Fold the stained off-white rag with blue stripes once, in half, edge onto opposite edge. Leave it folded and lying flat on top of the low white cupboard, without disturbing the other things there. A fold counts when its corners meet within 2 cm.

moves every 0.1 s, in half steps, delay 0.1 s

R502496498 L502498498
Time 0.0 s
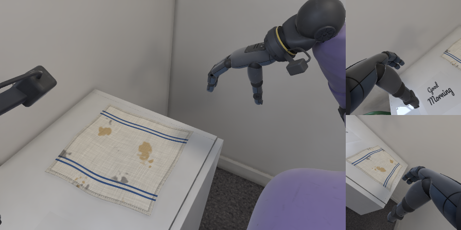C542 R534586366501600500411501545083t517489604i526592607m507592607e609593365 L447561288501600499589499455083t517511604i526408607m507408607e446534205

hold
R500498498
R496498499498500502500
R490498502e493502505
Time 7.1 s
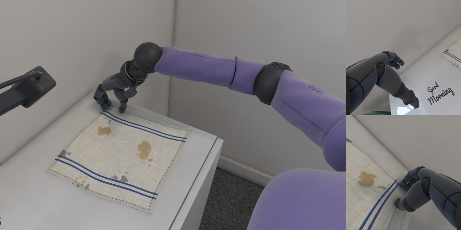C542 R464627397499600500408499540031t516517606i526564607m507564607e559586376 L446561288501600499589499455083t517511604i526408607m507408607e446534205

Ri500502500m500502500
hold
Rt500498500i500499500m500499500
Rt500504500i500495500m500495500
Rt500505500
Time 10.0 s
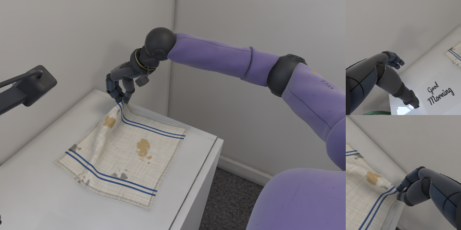C542 R472616394500600500408500540000t517531606i526542606m507542606e566582377 L447561288501600499589499455083t517511604i526408607m507408607e446534205

R557466479
R561476478
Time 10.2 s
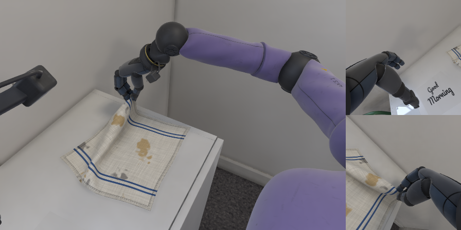C542 R478612391500600500408500540000t517531606i526542606m507542606e571580378 L447561288501600499589499455083t517511604i526408607m507408607e446534205

R558486482
R548490486
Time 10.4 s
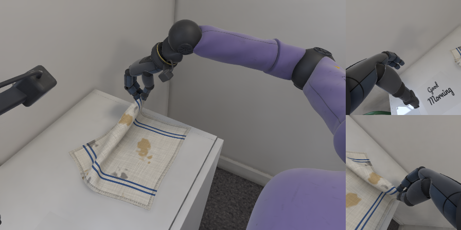C542 R484610389500600500408500540000t517531606i526542606m507542606e578578378 L447561288501600499589499455083t517511604i526408607m507408607e446534205

R531494489
R513496494
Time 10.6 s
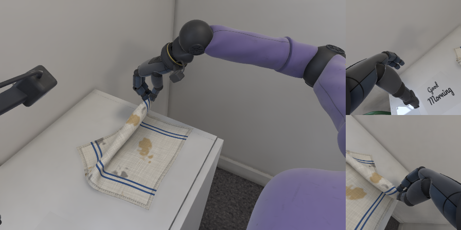C542 R489609388500600500408500540000t517531606i526542606m507542606e584576378 L447561288501600499589499455083t517511604i526408607m507408607e446534205

hold
hold
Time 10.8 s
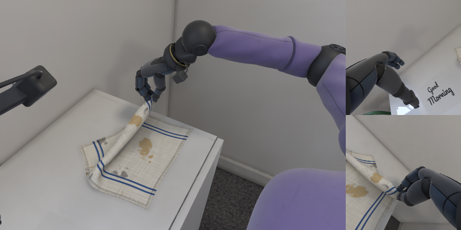C542 R490609388500600500408500540000t517531606i526542606m507542606e585575378 L447561288501600499589499455083t517511604i526408607m507408607e446534205

hold
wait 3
R500496498502500500500
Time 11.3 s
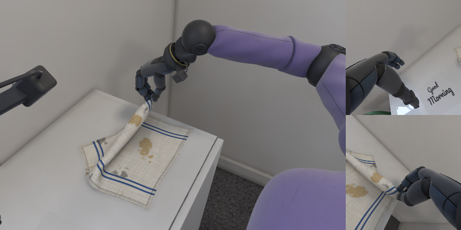C542 R490609388500600500408500540000t517531606i526542606m507542606e585575378 L447561288501600499589499455083t517511604i526408607m507408607e446534205

hold
hold
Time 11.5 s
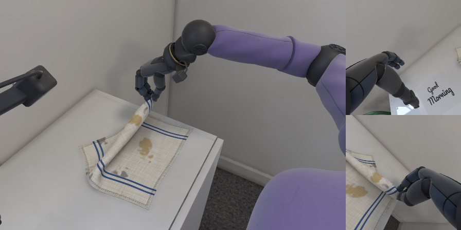C542 R490609388500600500408500540000t517531606i526542606m507542606e585575378 L447561288501600499589499455083t517511604i526408607m507408607e446534205

hold
hold
hold
R502498498
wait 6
R515510493500500498500
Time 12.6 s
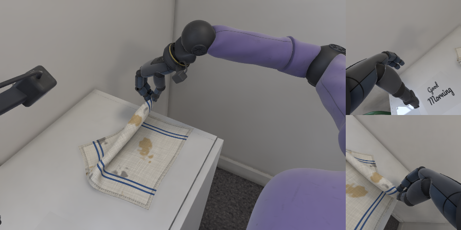C542 R490609388500600500408500540000t517531606i526542606m507542606e585575378 L447561288501600499589499455083t517511604i526408607m507408607e446534205

R531522491497500496500
R541532489497500494500
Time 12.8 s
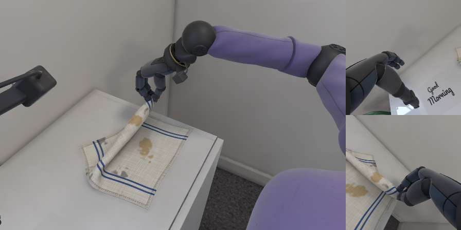C542 R491610388501600500408501540000t517531606i526542606m507542606e586575378 L446561288501600499589499455083t517511604i526408607m507408607e446534205

R543538489497500494500
R537540490499500496500
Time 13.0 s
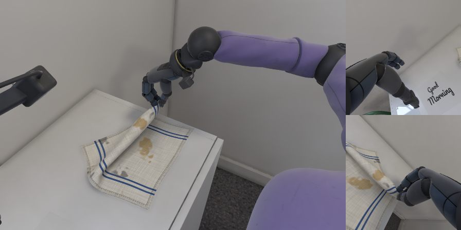C542 R495614387503600499408503540000t517531606i526542606m507542606e590574377 L447561288501600499589499455083t517511604i526408607m507408607e446534205

R529536491500500498500
R519532491500500498500
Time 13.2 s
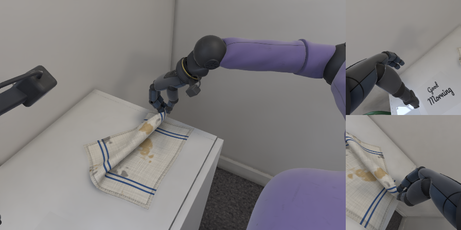C542 R499619386504600498408505540000t517531606i526542606m507542606e594572376 L447561288501600499589499455083t517511604i526408607m507408607e446534205

R513526492
R507514495
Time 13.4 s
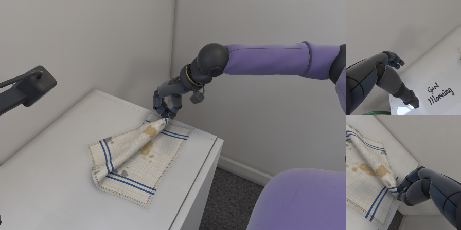C542 R502622385505600498408505540000t517531606i526542606m507542606e596572376 L447561288501600499589499455083t517511604i526408607m507408607e446534205

hold
hold
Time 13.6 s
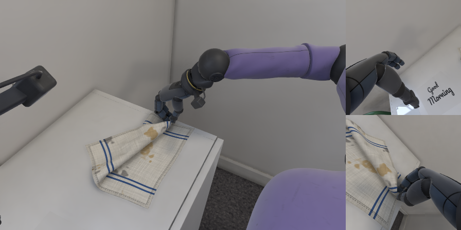C542 R502625385505600498408506540000t517531606i526542606m507542606e596572375 L447561288501600499589499455083t517511604i526408607m507408607e446534205

hold
Rt503526489
Rt502516493i500492494m500498497
Rt500498499i500509499m500510500
Rt500486500i500517500m500520500
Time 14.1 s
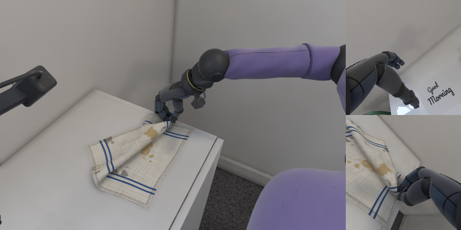C542 R502625385505600498408506540000t517531606i526543606m507543606e596572375 L447561288501600499589499455083t517511604i526408607m507408607e446534205

Rt500482500i500522500
Ri500516500m500514500
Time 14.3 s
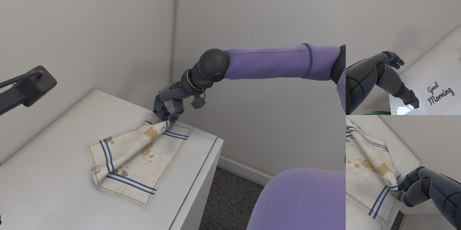C542 R502625385505600498408506540006t517529605i526550606m507550606e596572375 L447561288501600499589499455083t517511604i526408607m507408607e446534205

Rt500493500i500507500m500507500
hold
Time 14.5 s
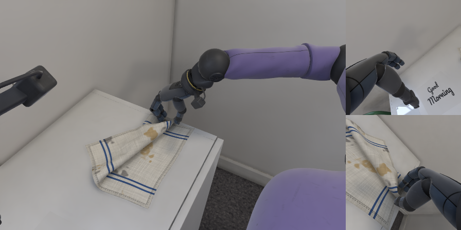C542 R502625385505600498408506540030t517517605i526563606m507563606e596572375 L447561288501600499589499455083t517511604i526408607m507408607e446534205

hold
Rt500501500
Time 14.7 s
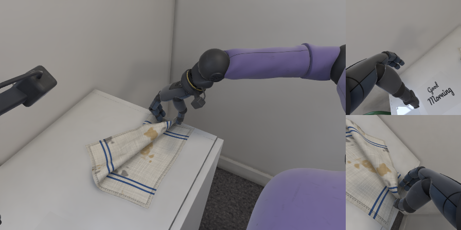C542 R502625385505600498408506540035t517515605i526565606m507565606e596572375 L447561288501600499589499455083t517511604i526408607m507408607e446534205

R504498497
R519498491
R534496486
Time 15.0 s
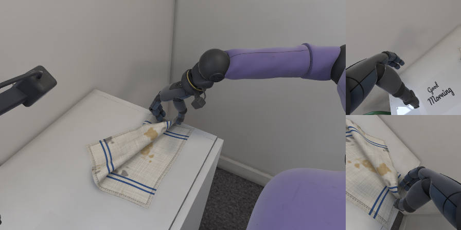C542 R503625385505600498408506540034t517515605i526565606m507565606e596572375 L447561288501600499589499455083t517511604i526408607m507408607e446534205

R544496485
R546498484
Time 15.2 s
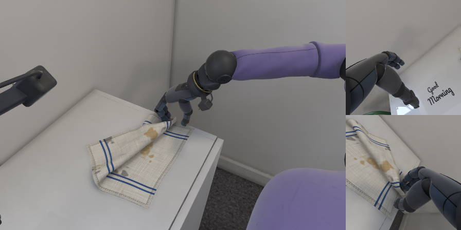C542 R507625383505600498408506540034t517516605i526565606m507565606e600569374 L447561288501600499589499455083t517511604i526408607m507408607e446534205

R544498485
R544494485
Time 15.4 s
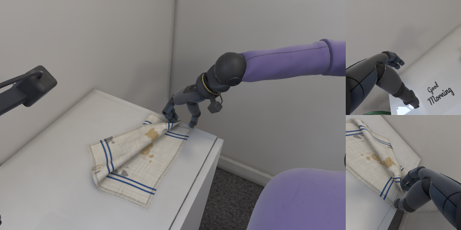C542 R512625382505600498408506540034t517516605i526565606m507565606e604566373 L447561288501600499589499455083t517511604i526408607m507408607e446534205

R540482485
R532468487e528480483
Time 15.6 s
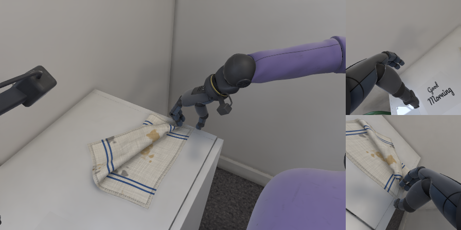C542 R517624380505600498408506540034t517516605i526565606m507565606e608562371 L447561288501600499589499455083t517511604i526408607m507408607e446534205

R514448488
R490438487
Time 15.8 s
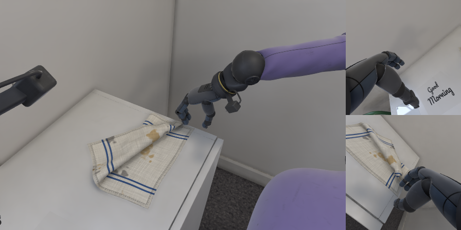C542 R520620379505600498409506540034t517516605i526565606m507565606e611559368 L447561288501600499589499455083t517511604i526408607m507408607e446534205

R454454479500498500500
R423478472500496502500
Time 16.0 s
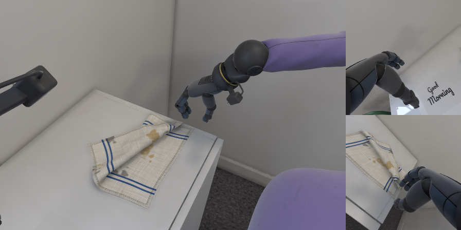C542 R517614378505600498408505540034t517516605i526565606m507565606e612558368 L447561288501600499589499455083t517511604i526408607m507408607e446534205

R408494468501496504500
R405498467
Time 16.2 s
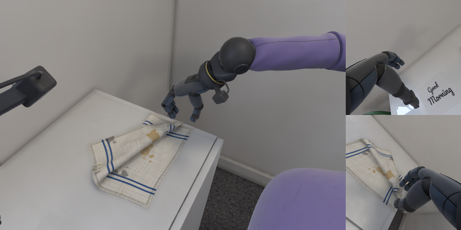C542 R508613375504600498408505538034t517516605i526565606m507565606e605564372 L446561288501600499589499455083t517511604i526408607m507408607e446534205

R403498465502498502500
R405498467503496504500
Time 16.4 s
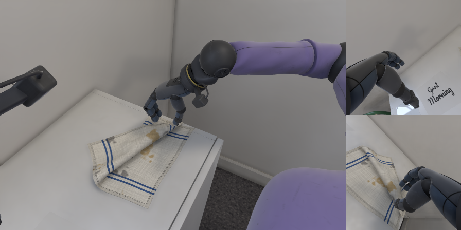C542 R497613371504600499407504537034t517516605i526565606m507565606e594571376 L447561288501600499589499455083t517511604i526408607m507408607e446534205

R405498467
R405500467500498502500
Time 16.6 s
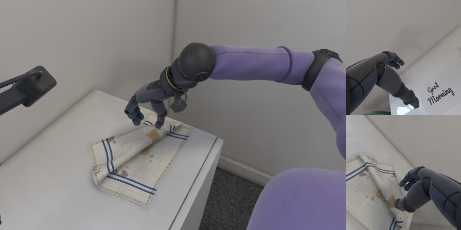C542 R486613368502600499407503536034t517516605i526565606m507565606e582578378 L446561288501600499589499455083t517511604i526408607m507408607e446534205

R407500466502496502500
R416500469503496504500e409518488
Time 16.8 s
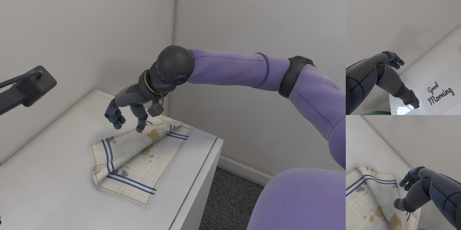C542 R476614365502600499406502535034t517516605i526565606m507565606e570583378 L446561288501600499589499455083t517511604i526408607m507408607e446534205

R433498474
R454498481
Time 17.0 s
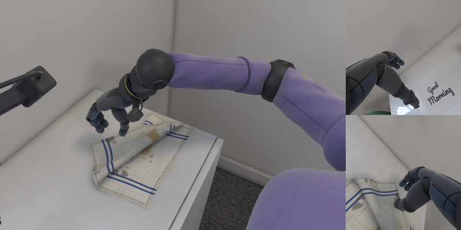C542 R467614362501600500406501534034t517516605i526565606m507565606e561585376 L446561288501600499589499455083t517511604i526408607m507408607e446534205

R478498489
R493498495
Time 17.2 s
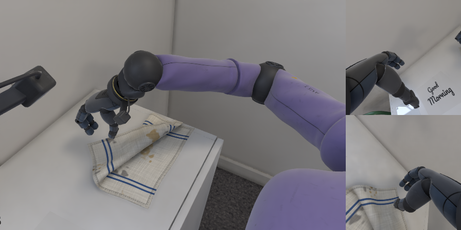C542 R462614360501600500406501534034t517516605i526565606m507565606e555586375 L446561288501600499589499455083t517511604i526408607m507408607e446534205

hold
R502496498
R502500500
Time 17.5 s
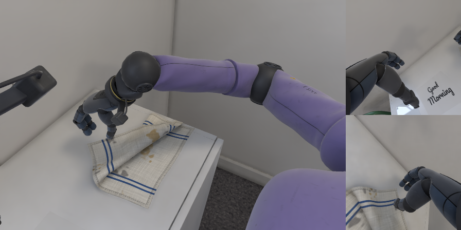C542 R462614360501600500406501534034t517516605i526565606m507565606e554586375 L447561288501600499589499455083t517511604i526408607m507408607e446534205

R500518500500502500500
R496540501500504500500
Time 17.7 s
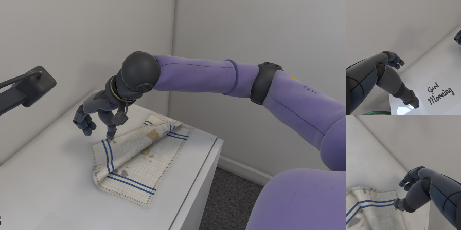C542 R462615361500600500406500534034t517516605i526565606m507565606e554586375 L447561288501600499589499455083t517511604i526408607m507408607e446534205

R496548499500504500500
R498546498500504502500
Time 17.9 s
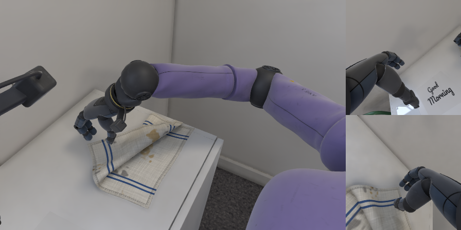C542 R461620361501600500407501536034t517516605i526565606m507565606e554588374 L446561288501600499589499455083t517511604i526408607m507408607e446534205

R500538500
R502528500
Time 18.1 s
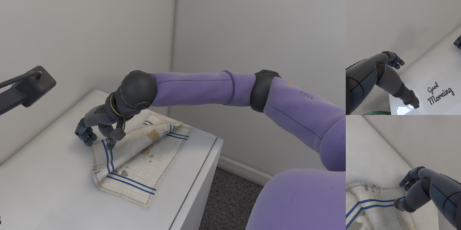C542 R461625361500600500407500537034t517516605i526565606m507565606e554590374 L446561288501600499589499455083t517511604i526408607m507408607e446534205

R502514498
hold
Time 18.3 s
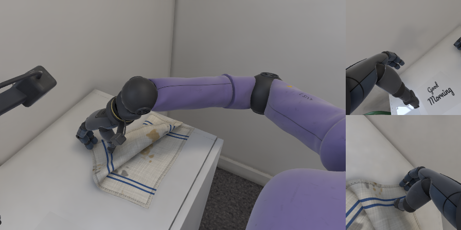C542 R461627361500600500407499537034t517516605i526565606m507565606e555592373 L447561288501600499589499455083t517511604i526408607m507408607e446534205

hold
R502504498500500498500t500504500i500495500m500495500
hold
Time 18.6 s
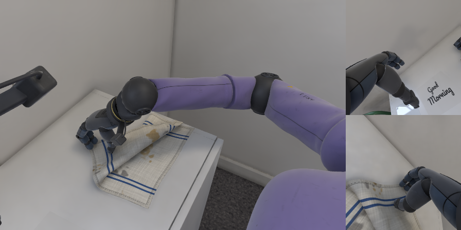C542 R461627361499600500407499537034t517516605i526565606m507565606e555592373 L447561288501600499589499455083t517511604i526408607m507408607e446534205

Rt500504500
Rt500504500i500496500m500496500
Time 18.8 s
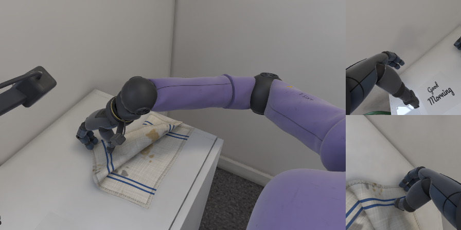C542 R461627361500600500407500537029t517517605i526562606m507562606e555592373 L446561288501600499589499455083t517511604i526408607m507408607e446534205

Rt500504500i500496500m500496500
Rt500504500i500496500m500496500
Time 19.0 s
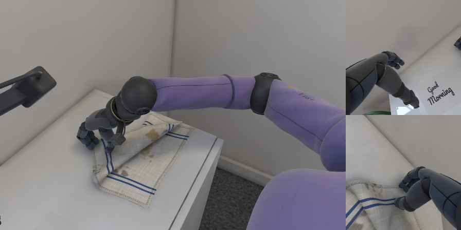C542 R461627361500600500407500537026t517519605i526560606m507560606e555592373 L447561288501600499589499455083t517511604i526408607m507408607e446534205

Rt500504500i500496500m500496500
Rt500504500i500496500m500496500
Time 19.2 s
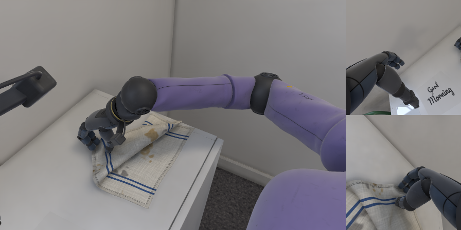C542 R461627361500600500407500537021t517520605i526557606m507557606e555592373 L447561288501600499589499455083t517511604i526408607m507408607e446534205

Rt500505500i500496500m500496500
Rt500505500i500496500m500496500
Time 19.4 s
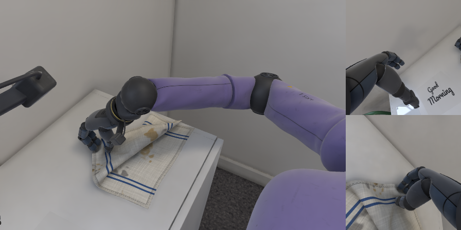C542 R461627361500600500407500537018t516521606i526555606m507555606e555592373 L447561288501600499589499455083t517511604i526408607m507408607e446534205

Rt500505500i500496500m500496500
Rt500505500i500496501m500496501
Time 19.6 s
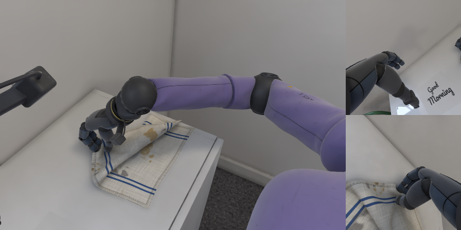C542 R461627361500600500407500537013t516524606i526552606m507552606e555592373 L447561288501600499589499455083t517511604i526408607m507408607e446534205

Rt500505500i500496501m500496501
Rt500506500i500496500m500496500
